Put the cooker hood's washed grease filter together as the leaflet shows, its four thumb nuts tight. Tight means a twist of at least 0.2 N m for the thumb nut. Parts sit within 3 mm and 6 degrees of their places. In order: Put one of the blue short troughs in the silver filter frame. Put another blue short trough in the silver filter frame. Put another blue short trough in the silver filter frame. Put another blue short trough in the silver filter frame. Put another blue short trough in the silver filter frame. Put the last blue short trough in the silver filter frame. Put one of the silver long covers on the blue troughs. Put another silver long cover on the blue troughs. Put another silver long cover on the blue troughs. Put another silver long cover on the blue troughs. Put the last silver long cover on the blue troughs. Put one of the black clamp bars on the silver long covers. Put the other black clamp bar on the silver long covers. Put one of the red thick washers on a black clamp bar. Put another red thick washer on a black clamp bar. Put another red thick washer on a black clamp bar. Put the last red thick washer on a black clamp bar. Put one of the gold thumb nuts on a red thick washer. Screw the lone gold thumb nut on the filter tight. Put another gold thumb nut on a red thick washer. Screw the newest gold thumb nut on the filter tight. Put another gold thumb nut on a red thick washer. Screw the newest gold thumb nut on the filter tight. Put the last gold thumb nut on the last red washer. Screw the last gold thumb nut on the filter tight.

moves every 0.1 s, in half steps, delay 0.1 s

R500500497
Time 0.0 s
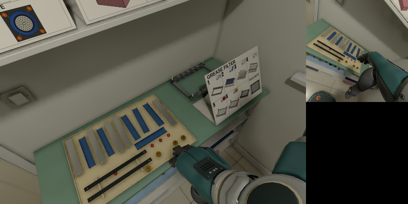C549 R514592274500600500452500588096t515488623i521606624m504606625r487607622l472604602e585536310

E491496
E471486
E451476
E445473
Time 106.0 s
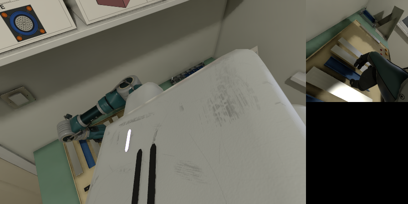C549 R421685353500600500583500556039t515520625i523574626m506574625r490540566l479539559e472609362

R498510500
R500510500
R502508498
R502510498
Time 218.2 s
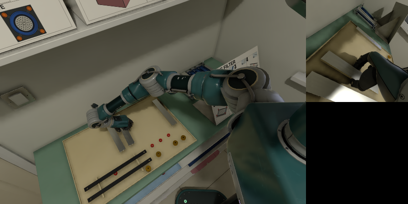C549 R445691371500600500586500552034t515522624i523571626m506571626r490540566l479539560e495605371

Ri500497499m500498499
Rt501510498i500495498m500496498r500500498l500500498
Rt501517496i499493498m500494498r500500497
Rt501519495i499491498m500493498l501500497
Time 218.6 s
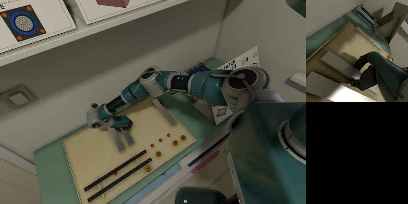C549 R445691371500600500586500552031t515522625i524568626m506568625r490540566l479539559e495605371

Ri499490498m500492498r500500497
Rm500491497r500500497l501501497
Rt502517496r500500497
R502496498r500500497l500500498
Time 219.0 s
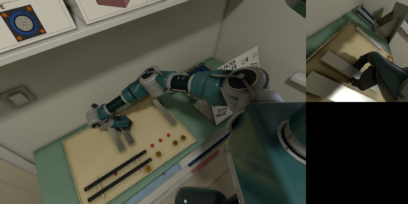C549 R445691371500600500586500552029t515524624i524568626m507568626r490540562l479540556e495605370

R502484498r500500497l500500498
R504466500
R510444508r500501497l500500498
R520434518
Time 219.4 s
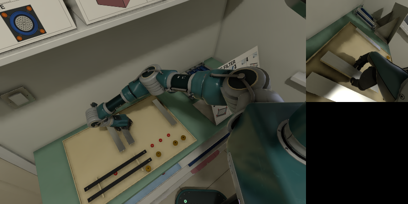C549 R445687371500600500586500552029t515524624i524568626m507568625r490540559l479540553e495604372

R535446529
R549470539r499501499l500501499
R557488547
R559494551500498500500
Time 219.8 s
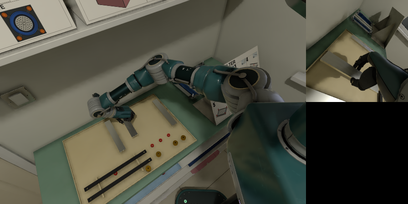C549 R451677377499600500586500552029t515524624i524568626m507568625r490541557l479540552e503597382

R563496551t503518495r500502499l500501499
R563494549500498498500
R563494549500498498500
R563494549
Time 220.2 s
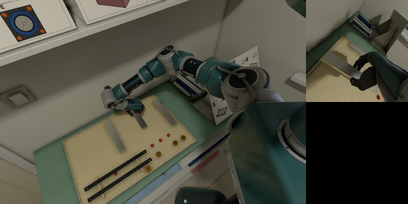C549 R464676388500600500585500553029t516524624i524568626m507568625r490543556l478542551e514593391

R565494551500498500500
R565492551
R565494549500498500500
R565496549
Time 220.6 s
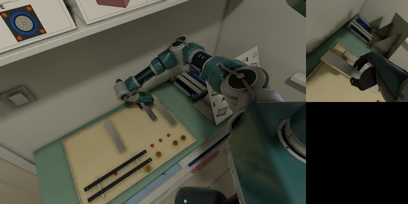C549 R478675399500600500584500554029t516524624i524568626m507568625r490543556l478542551e527588398

R563500549500498500500
R563500549
R563498549500498500500
R565496551
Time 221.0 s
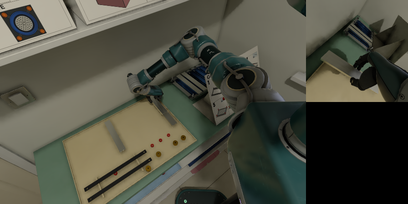C549 R491675410500600500584500555029t516524624i524568626m507568625r490543556l478542551e538583402

R563496551500498500500
R561496553
R561494553502498500500
R563492551
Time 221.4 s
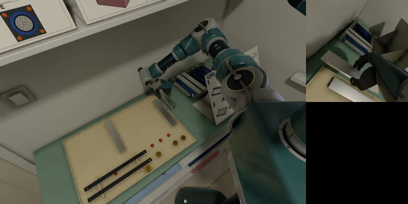C549 R504675421500600499583500556029t516524624i524568626m507568625r490543556l478542551e548577404

R565494549498498500500
R567496549496498502500
R567498547498500506500
R567498545498500506500
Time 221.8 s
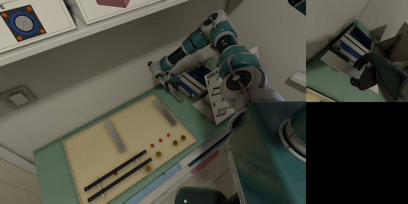C549 R517674433499600498582501557029t516524624i524568626m507568625r490543556l478542551e557571404

R567498547496500504500
R565498549496500504500
R565500549496500506500e526486496
R563498549496500506500
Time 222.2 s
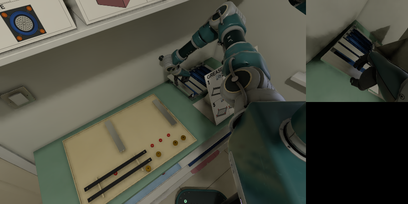C549 R531675443496600496582506557029t516524624i524568626m507568625r490543556l478542551e563565403

R563496547496502506500
R565496547498502504500
R565498545498500504500
R565502545498500504500
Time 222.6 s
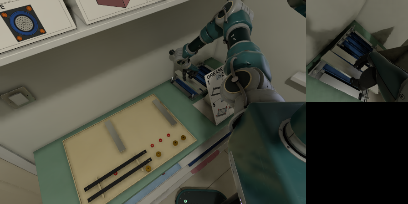C549 R545675454491599493582511556029t516524624i524568626m507568625r490543556l478542551e568562402

R563512543498500502500
R559522541
R555530537500500500500
R551534531
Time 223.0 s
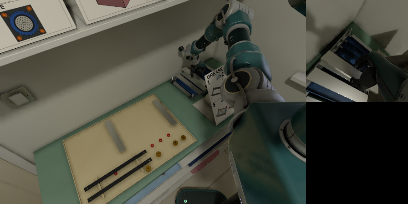C549 R558678463489599491582514556029t516524624i524568626m507568625r490543556l478542551e567563403

R532530517
R512522504
R502510496
R500502496
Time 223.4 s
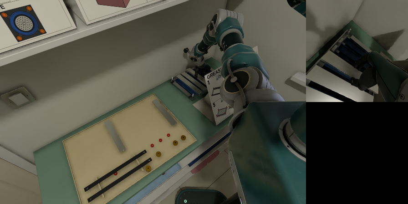C549 R565684468489599491582514556029t516524624i524568626m507568625r490543556l478542551e562569404

hold
hold
hold
hold
R498496492
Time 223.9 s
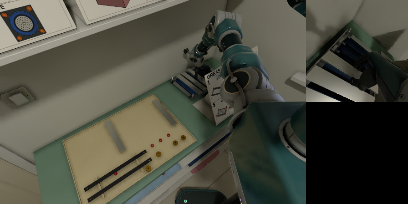C549 R565685468489599491582514556029t516524624i524568626m507568625r490543556l478542551e561570404

hold
hold
hold
R498498496500498500500
R496500496500496500500
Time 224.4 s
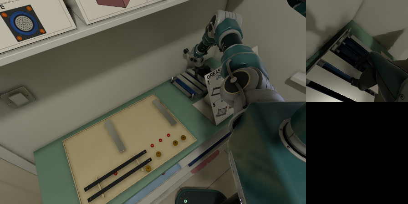C549 R565685468489599491582514556029t516524624i524568626m507568625r490543556l478542551e561570404

R498500496500496500500
Rt501517496m499492497
R500496496
hold
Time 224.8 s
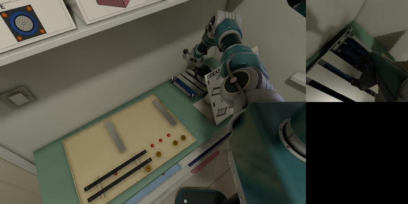C549 R565685468489599491580514558029t516524624i524568626m507568625r490543556l478542551e561570404

hold
R500498496
R500498498
hold
R500500496
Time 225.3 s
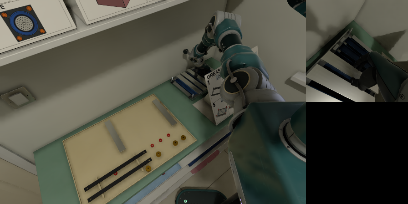C549 R565685469489599491580514558029t516524624i524568626m506568625r490543556l478542551e561570404

hold
R500500496
R500500494
R498502494
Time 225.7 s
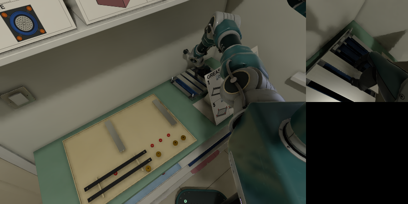C549 R565686469489599491580514558029t515524624i524568626m506568625r490543556l478542551e561571404

hold
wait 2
Rt501509498i499495499m500496499
Rt499500500i500499500m500499500
Rt500499500i500501500m500501500
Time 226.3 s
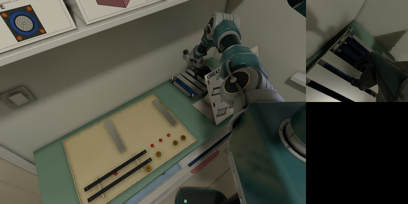C549 R565687469489599491580514558029t515523624i524568626m506568625r490543556l478542551e560571404

Rt500499500i500502500m500502500
Rt500499500i500503500m500503500
Ri500504500m500503500r500499501l500500501
Rr500498504l500499504
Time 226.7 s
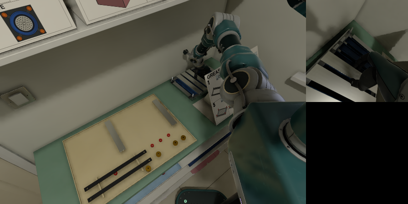C549 R565687469489599491580514558034t515522624i524571626m506571626r490543556l478542551e560571404

Ri500501500r500499503l501497504
Rt500501500r500498506l500499504
R500496496r500499504l500500502
Rr500500504l500500502
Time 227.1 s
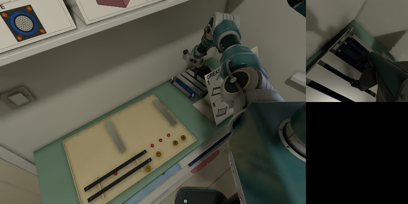C549 R565687469489599491580514558036t515521625i524572626m506572626r490541561l478540555e560571404

Rr500500502l501500502
Rr500500502
Rr500500502l500500502
Rr500500502
R500494494
R500490494l501500501
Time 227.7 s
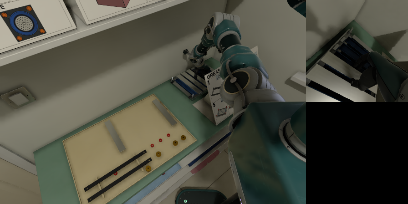C549 R565686469489599491580514558035t515522625i524572626m506572626r490541565l478540558e560571404

R500484494l501499501
R500478494
R500474494
R498476496
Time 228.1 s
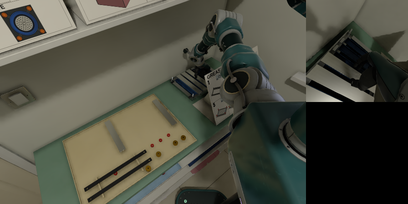C549 R565684469489599491580514558035t515522625i524572626m506572626r490541566l479539559e562569404

R498482498
R498490496
hold
hold
